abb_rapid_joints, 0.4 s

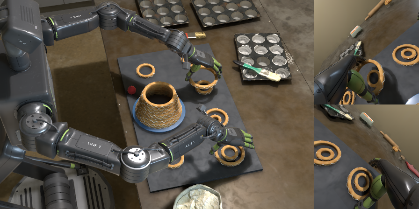R joints 84 35 -94 61 70 -46 30, 689 -246 850, 3 0 -100, 99 10 3, 96, tips 15 -24 116, 21 118 116, 4 119 118, -12 119 114, -28 115 94. L joints 86 17 -88 62 58 -59 48, 682 71 895, 3 0 -100, -99 10 -3, 96, tips 14 18 120, 21 -111 121, 4 -112 122, -13 -108 120, -28 -102 103. Torso joints 363. Base. Camera 202 -1134 2288, 15 62 -77, 97 -23 0
T_ROB_R: MoveAbsJ [83.8,34.7,-93.7,61.4,70.3,-46.1,29.9], vmax, fine, tool0;
T_ROB_R: g_MoveTo 96.0;
T_ROB_R: Set_thumb [15.1,-24.4,115.6];
T_ROB_R: Set_index [20.7,117.9,116.5];
T_ROB_R: Set_middle [4.0,118.6,118.1];
T_ROB_R: Set_ring [-12.4,118.7,114.4];
T_ROB_R: Set_little [-28.4,115.4,93.9];
T_ROB_L: MoveAbsJ [85.7,16.8,-88.4,62.2,58.5,-59.5,47.7], vmax, fine, tool0;
T_ROB_L: g_MoveTo 96.0;
T_ROB_L: Set_thumb [14.0,18.1,120.4];
T_ROB_L: Set_index [21.1,-110.8,121.3];
T_ROB_L: Set_middle [3.9,-111.8,122.4];
T_ROB_L: Set_ring [-12.8,-107.9,120.4];
T_ROB_L: Set_little [-28.1,-102.5,103.3];
Set_torso [362.7];
Set_base [0.0,0.0,0.0];

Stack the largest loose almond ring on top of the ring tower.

T_ROB_R: MoveAbsJ [83.6,34.6,-93.8,61.1,70.3,-45.8,29.9], vmax, fine, tool0;
T_ROB_R: Set_thumb [15.0,-25.0,115.2];
T_ROB_R: Set_index [20.7,117.9,116.4];
T_ROB_R: Set_middle [4.0,117.7,118.4];
T_ROB_R: Set_ring [-12.5,119.2,114.5];
T_ROB_R: Set_little [-28.3,115.8,93.6];
T_ROB_L: MoveAbsJ [91.8,22.2,-88.5,84.3,58.0,-71.6,61.2], vmax, fine, tool0;
T_ROB_L: Set_thumb [14.4,8.1,123.9];
T_ROB_L: Set_index [20.3,-104.7,123.4];
T_ROB_L: Set_middle [4.0,-107.2,123.4];
T_ROB_L: Set_ring [-12.5,-106.8,120.6];
T_ROB_L: Set_little [-28.4,-104.1,102.9];
Set_torso [365.4];
Set_base [-0.2,0.0,0.0];
